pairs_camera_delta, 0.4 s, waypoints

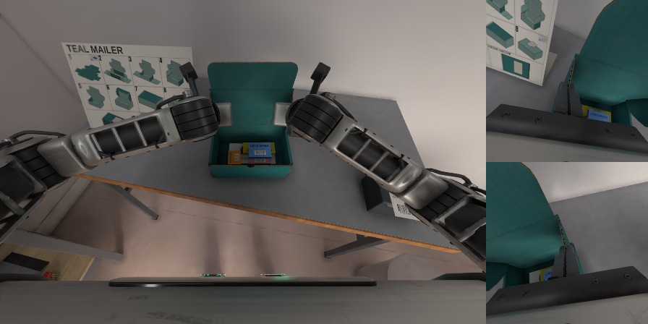R 129 -130 482, 8 -30 95, 99 10 -5, 2. L -85 -133 484, -5 -31 95, 100 -7 3, 2. Base. Head 0 56. Camera 520, 0 -56 -83

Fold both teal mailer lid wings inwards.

R: position x=-1 y=+10 z=+1 rotation rx=+3.8 ry=-0.2 rz=-0.5 grip=-2 | L: position x=+0 y=+10 z=+1 rotation rx=+3.6 ry=+0.2 rz=+0.2 grip=-1 | base forward=+0 left=+0 turn_left=+0.0
